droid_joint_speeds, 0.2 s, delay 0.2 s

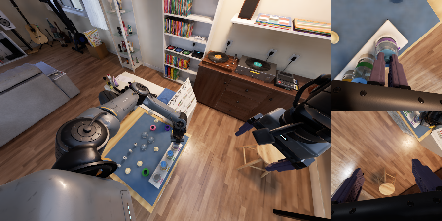R joints 150 -7 -130 86 -44 62 -172, 461 47 1424, 0 0 -100, 0 100 0, 94. L joints 55 53 -92 94 -60 -23 12, 392 306 899, 0 0 -100, 92 -40 0, 13. Torso joints 774. Base. Camera 191 66 1738, 25 53 -81, 91 -42 0

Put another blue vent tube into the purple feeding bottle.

[0.00, 0.00, 0.00, 0.00, 0.00, 0.00, 0.00, 0.00, 0.00, 0.00, 0.00, 0.00, 0.00, 0.00, 0.00, 0.68, 0.000, 0.000, 0.000, 0.00]
